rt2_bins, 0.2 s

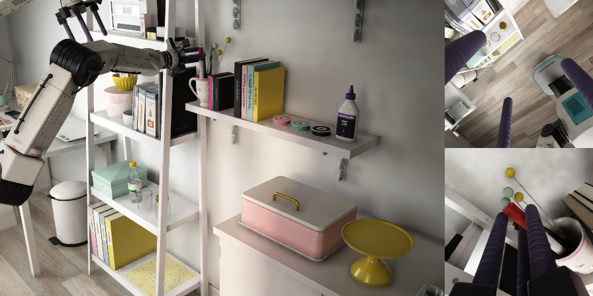R 884 -109 490, 100 0 0, 0 -100 3, 30. L 539 93 559, 31 -16 -94, -44 -90 0, 116. Camera -257 -1395 755, 66 67 -36, 71 -70 0

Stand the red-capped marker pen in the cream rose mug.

0 129 128 124 128 128 128 207 128 128 128 128 128 128 0
